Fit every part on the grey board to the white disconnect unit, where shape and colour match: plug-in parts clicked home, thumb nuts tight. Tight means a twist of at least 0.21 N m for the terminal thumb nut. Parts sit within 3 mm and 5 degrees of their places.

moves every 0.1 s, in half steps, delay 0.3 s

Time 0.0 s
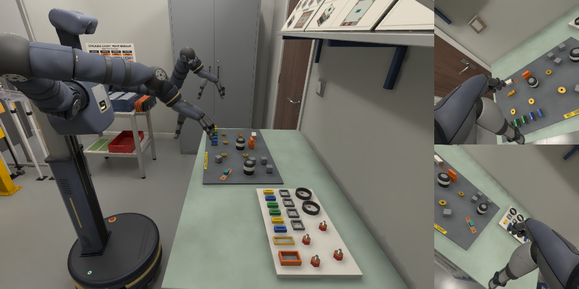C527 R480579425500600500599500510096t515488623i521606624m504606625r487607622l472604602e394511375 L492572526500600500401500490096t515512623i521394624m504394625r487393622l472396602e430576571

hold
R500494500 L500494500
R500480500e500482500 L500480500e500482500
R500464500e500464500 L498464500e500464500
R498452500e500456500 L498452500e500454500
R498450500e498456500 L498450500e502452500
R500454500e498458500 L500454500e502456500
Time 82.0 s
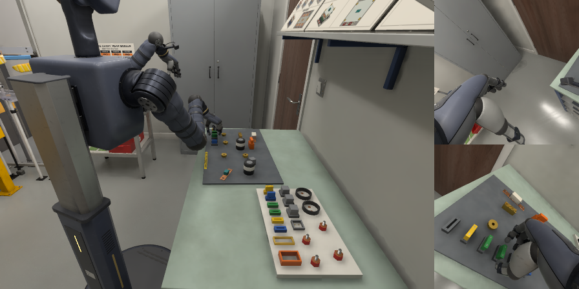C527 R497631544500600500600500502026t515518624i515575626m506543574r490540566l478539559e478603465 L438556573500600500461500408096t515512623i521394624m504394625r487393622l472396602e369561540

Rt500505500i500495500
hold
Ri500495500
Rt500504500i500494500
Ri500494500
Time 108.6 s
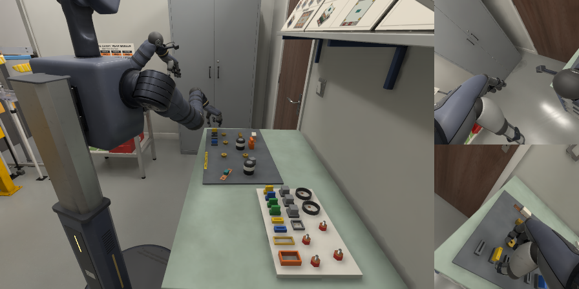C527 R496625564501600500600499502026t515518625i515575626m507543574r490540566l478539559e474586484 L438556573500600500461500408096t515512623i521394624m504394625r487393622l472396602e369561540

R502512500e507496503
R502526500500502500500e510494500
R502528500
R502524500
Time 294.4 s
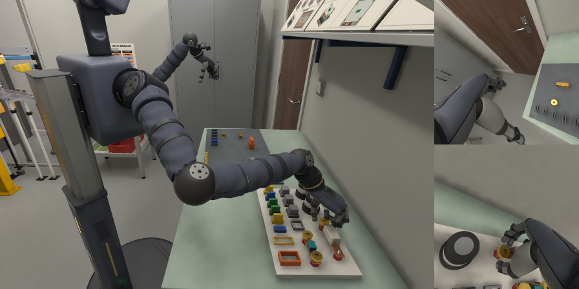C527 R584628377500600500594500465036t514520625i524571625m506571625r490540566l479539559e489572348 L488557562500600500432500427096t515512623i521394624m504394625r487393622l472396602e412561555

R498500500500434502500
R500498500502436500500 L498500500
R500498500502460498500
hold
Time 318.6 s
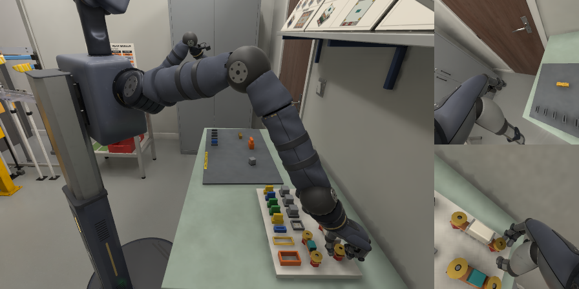C527 R581627347500600500600500500030t516526624i525574626m506569625r490540566l478539559e517516371 L488557562500600500432500427096t515512623i521394624m504394625r487393622l472396602e411561555

R499500545
R495496546
R504496542t505501501
R488498523t507504500e493488495
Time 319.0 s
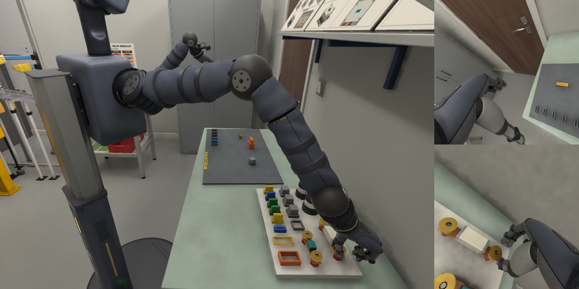C527 R587628348499600500600501500028t512525624i524568625m506569625r490540566l478539559e518520372 L488556562500600500432500427096t515512623i521394624m504394625r487393622l472396602e412561555

R467500500t507508500 L503502504
R471502477
R486500462t500501500
R485500454t498499500
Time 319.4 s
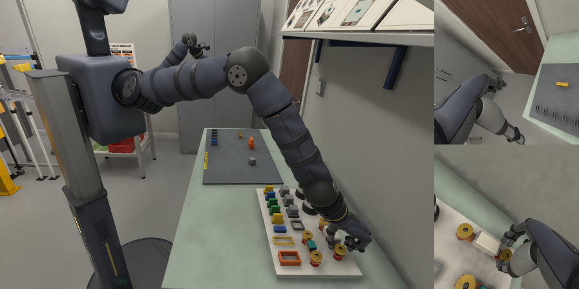C527 R584627354500600500600500500030t515523625i524568625m506569625r490540566l478539559e517517371 L488556562500600500432500427096t515512623i521394624m504394625r487393622l472396602e412561555

R485500456
R520502476i499494499 L500500498
R555502501i499494499
R536500528i500499500
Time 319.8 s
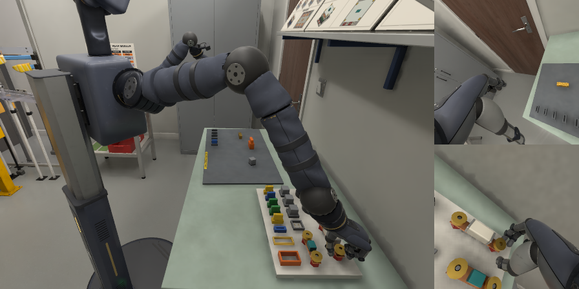C527 R581627347500600500600500500031t516525625i525574626m506569625r490540566l478539559e515516369 L488556563500600500432500427096t515512623i521394624m504394625r487393622l472396602e411561555

R497500545
R495498548i500501500 L496500503
R504496542 L494498501
R488496521t507505500
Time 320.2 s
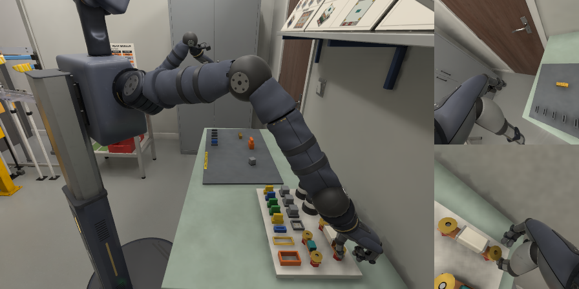C527 R587628348499600500600501500028t513525624i524567625m506569625r490540566l478539559e517521371 L488557562500600500432500427096t515512623i521394624m504394625r487393622l472396602e412561555

R467498500t506508499 L503502504
R471502477
R486502462t500501500 L500498498
R485502456t499499500
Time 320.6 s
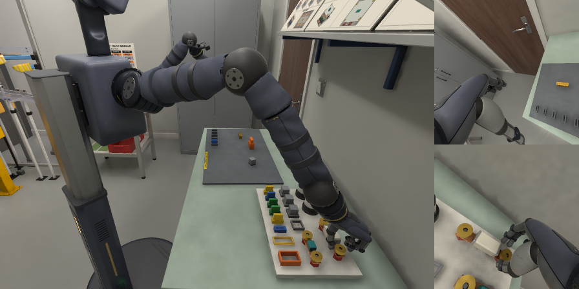C527 R585627354500600500600500500030t515523625i524568625m506569625r490540566l478539559e515517369 L487556562500600500432500427096t515512623i521394624m504394625r487393622l472396602e412561555

R485500456
R520502476t499499500i499494499 L500500498
R555500501i499494499
R534500528i500499500 L500500500
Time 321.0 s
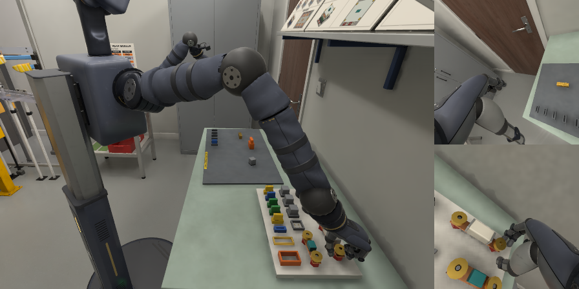C527 R581627346500600500600500500030t516525624i524573626m506569625r490540566l478539559e514517367 L488557563500600500432500427096t515512623i521394624m504394625r487393622l472396602e412561555

R499500545
R495496548 L496500503
R504496542i500501500e501492506
R488498521t507505500e490490490
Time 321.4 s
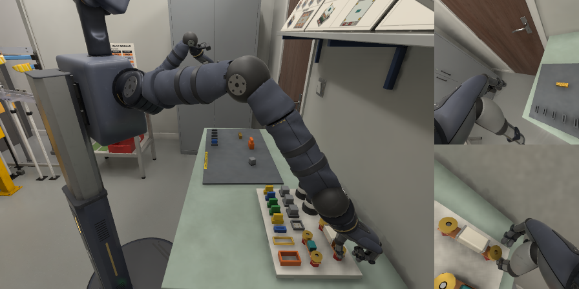C527 R587628348499600500600501500028t513525624i523568625m506569625r490540566l478539559e516521368 L488557562500600500432500427096t515512623i521394624m504394625r487393622l472396602e412561555

R467500500t506508499e474484471
R471502477t504506499
R486502460t500501500
R485502456
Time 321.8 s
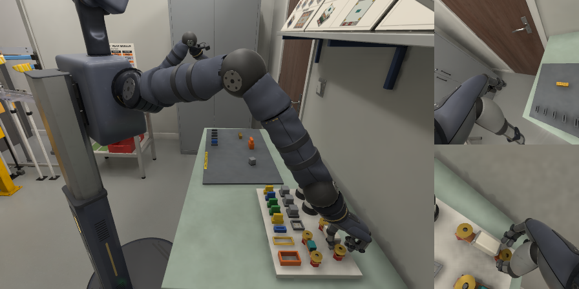C527 R585627354500600500600500500030t515523625i524569625m506569625r490540566l478539559e514518367 L487557562500600500432500427096t515512623i521394624m504394625r487393622l472396602e412561555

R484500458t498499500
R518502476i499494499 L500500498
R555500501i499494499 L500498498
R538500527i500499500 L500500502
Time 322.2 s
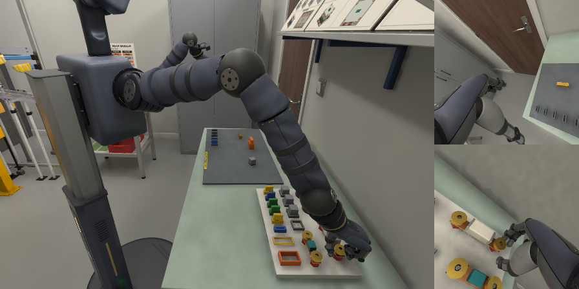C527 R581627347500600500600500500031t516525624i524574626m506569625r490540566l478539559e513517365 L488557563500600500432500427096t515512623i521394624m504394625r487393622l472396602e411561555

R498500543
R480496534
R478496521t505500501
R487498509t506502500
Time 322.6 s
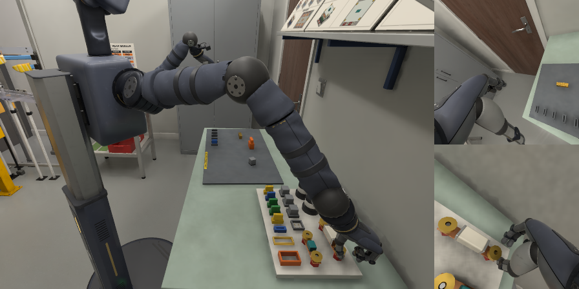C527 R587628348499600500600501500028t513525624i523568625m506569625r490540566l478539559e516521368 L488557562500600500432500427096t515512623i521394624m504394625r487393622l472396602e412561555

Rt502501500
hold
Rt499500500
hold
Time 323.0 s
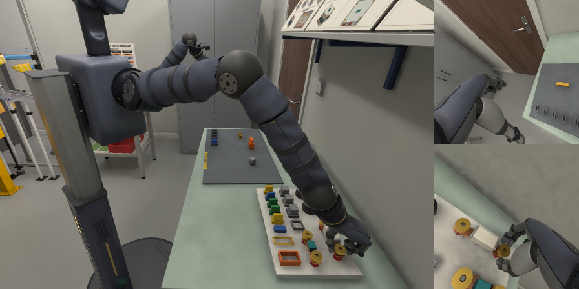C527 R584627352500600500600500500028t516525624i524568625m506569625r490540566l478539559e512518364 L487556562500600500432500427096t515512623i521394624m504394625r487393622l472396602e412561555

hold
R498496500
hold
hold
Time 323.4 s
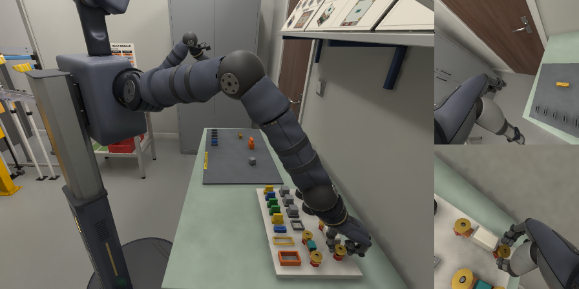C527 R584628352500600500600500500028t515525624i524568625m506569625r490540566l478539559e513518365 L487556562500600500432500427096t515512623i521394624m504394625r487393622l472396602e412561555

R498500498
hold
hold
R506498499
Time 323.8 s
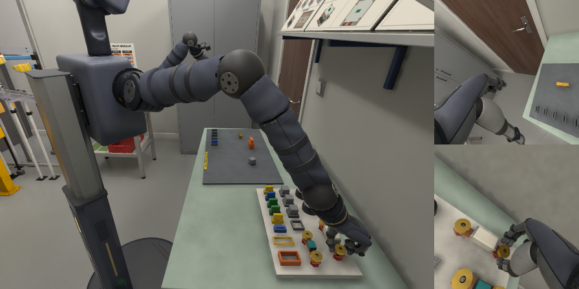C527 R584627352500600500600500500028t515525624i524568625m506569625r490540566l478539559e512518364 L488557562500600500432500427096t515512623i521394624m504394625r487393622l472396602e412561555

R514500499
R519500513
R517500525
R491498516e492492491
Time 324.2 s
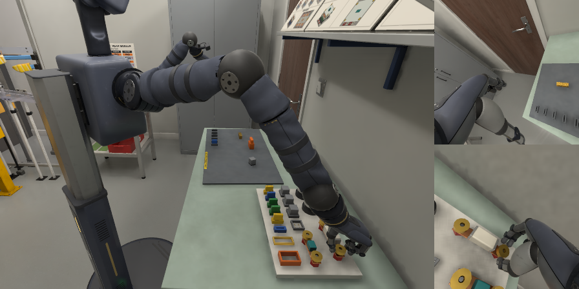C527 R585627352500600500600500500028t515525624i524568625m506569625r490540566l478539559e513518365 L488556562500600500432500427096t515512623i521394624m504394625r487393622l472396602e412561555

R464498495t502508499e477484476
R469500476
R487502464t500501500
R485502456
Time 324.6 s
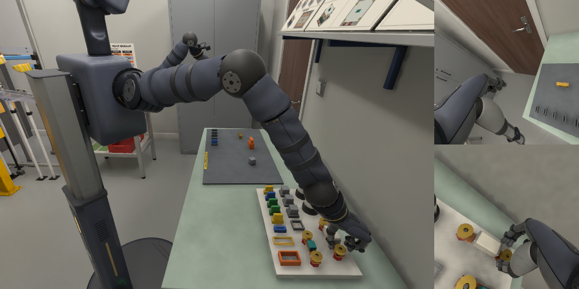C527 R584627354500600500600500500030t515523624i524568625m506569625r490540566l478539559e513518366 L488557562500600500432500427096t515512623i521394624m504394625r487393622l472396602e412561555

R486502458
R520502476t500499500i499493499 L500498498
R553502502i499493499
R534500528i500499500 L500500500
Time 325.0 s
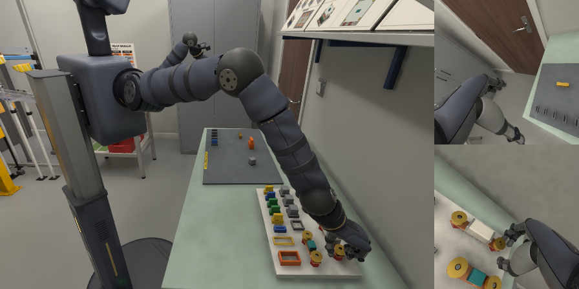C527 R581627347500600500600500500030t515526624i525574626m506569625r490540566l478539559e512517364 L488557563500600500432500427096t515512623i521394624m504394625r487393622l472396602e412561555

R499500545
R495498546
R504496542i500501500
R488496521t507505500
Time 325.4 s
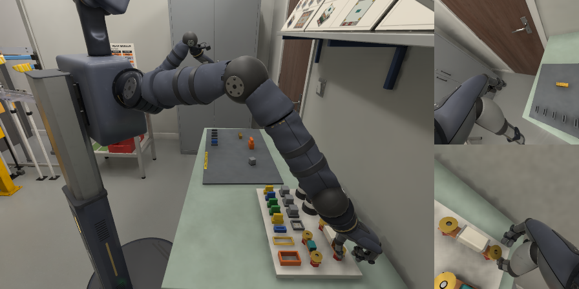C527 R587628348499600500600501500028t513525624i524567625m506569625r490540566l478539559e515521367 L488556562500600500432500427096t515512623i521394624m504394625r487393622l472396602e412561555

R467498496t506507500e471484469 L503502504
R471504477t503505500e484492483
R486502462t500501500e505500507
R483502456t499499500e505502507
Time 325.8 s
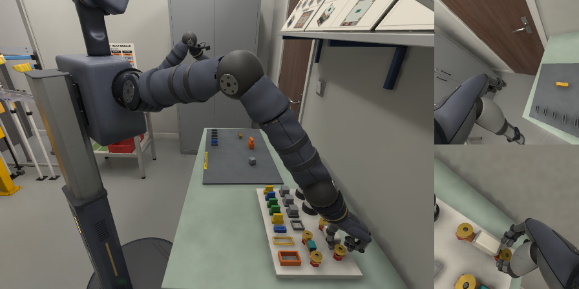C527 R584627354500600500600500500030t515524624i524568625m506569625r490540566l478539559e513518364 L488556562500600500432500427096t515512623i521394624m504394625r487393622l472396602e412561555

R486500458
R520500476t499499500i499493499 L500498498
R555500499i499493499
R538502527i500499500
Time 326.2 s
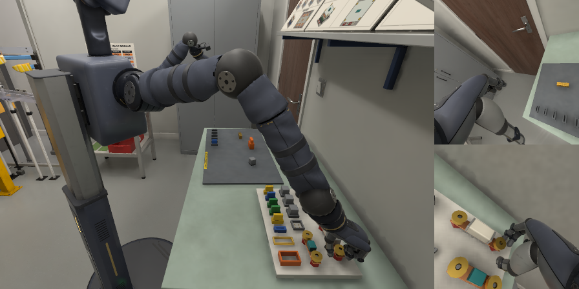C527 R581627347500600500600500500031t516526624i525575626m506569625r490540566l478539559e511517363 L488557563500600500432500427096t515512623i521394624m504394625r487393622l472396602e411561555

R499502545
R493496546
R502496542 L494498501
R490496522t507504500 L496500503
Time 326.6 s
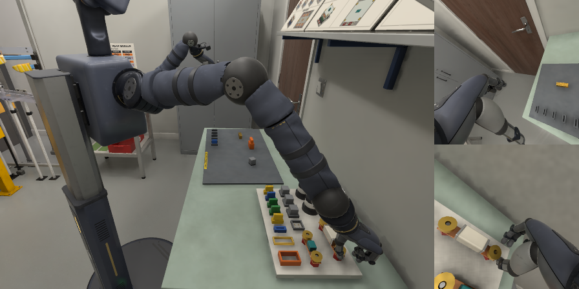C527 R587628349499600499600501500029t511524624i524568625m506569625r490540566l478539559e514520366 L488557562499600500432500427096t515512623i521394624m504394625r487393622l472396602e412561555

R468498502t507507499e469486465
R469502480t504506499e482490481
R484502462t500501500
R485502454t498500500
